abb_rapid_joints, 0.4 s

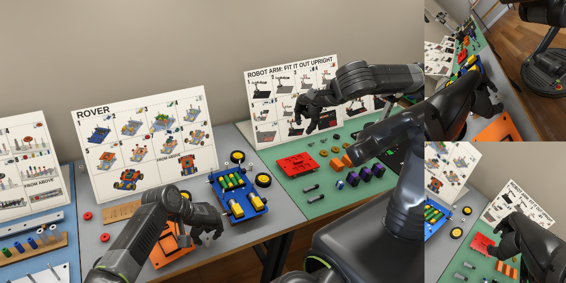R joints 130 42 -82 122 87 -99 85, 424 -130 243, 0 0 -100, 99 -11 0, 18, tips 15 24 124, 15 70 125, 7 43 74, -10 40 66, -21 39 59. L joints 117 75 -112 123 123 -62 -60, 351 231 30, 0 0 -100, 11 99 0, 17, tips 15 -24 124, 15 -69 126, 7 -44 74, -10 -40 67, -21 -39 60. Torso joints 185. Base. Camera -50 439 758, 67 -37 -64, -48 -88 0
T_ROB_R: MoveAbsJ [130.2,41.8,-82.5,121.8,87.5,-99.0,84.6], vmax, fine, tool0;
T_ROB_R: g_MoveTo 18.0;
T_ROB_R: Set_thumb [14.8,23.5,124.1];
T_ROB_R: Set_index [14.8,69.6,125.4];
T_ROB_R: Set_middle [6.7,43.5,74.2];
T_ROB_R: Set_ring [-9.8,40.1,65.8];
T_ROB_R: Set_little [-21.4,38.6,59.4];
T_ROB_L: MoveAbsJ [117.0,75.3,-112.1,122.6,122.6,-61.8,-60.0], vmax, fine, tool0;
T_ROB_L: g_MoveTo 17.1;
T_ROB_L: Set_thumb [15.2,-24.4,124.4];
T_ROB_L: Set_index [15.5,-69.3,125.6];
T_ROB_L: Set_middle [6.5,-43.8,74.5];
T_ROB_L: Set_ring [-9.8,-40.0,66.6];
T_ROB_L: Set_little [-21.4,-39.0,60.0];
Set_torso [185.0];
Set_base [0.0,0.0,0.0];

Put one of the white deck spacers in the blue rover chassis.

T_ROB_R: g_MoveTo 18.5;
T_ROB_R: Set_thumb [14.6,22.8,124.0];
T_ROB_R: Set_index [14.7,69.8,125.4];
T_ROB_R: Set_middle [6.5,43.4,74.4];
T_ROB_R: Set_ring [-9.8,40.2,65.5];
T_ROB_R: Set_little [-21.2,38.8,59.8];
T_ROB_L: g_MoveTo 6.8;
T_ROB_L: Set_thumb [15.3,-31.7,124.4];
T_ROB_L: Set_index [15.5,-60.0,125.7];
T_ROB_L: Set_middle [6.5,-43.8,74.8];
T_ROB_L: Set_ring [-9.9,-40.1,66.9];
T_ROB_L: Set_little [-21.1,-38.9,60.5];
